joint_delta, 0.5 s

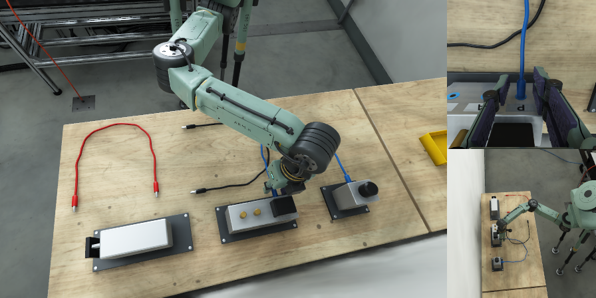R joints 35 103 -83 76 101 -100 42, 817 44 78, 1 0 -100, -1 100 0, 35. Torso joints 569. Camera 947 -171 675, -40 15 -90, 20 98 7

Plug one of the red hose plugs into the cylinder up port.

R580535550646562483584500
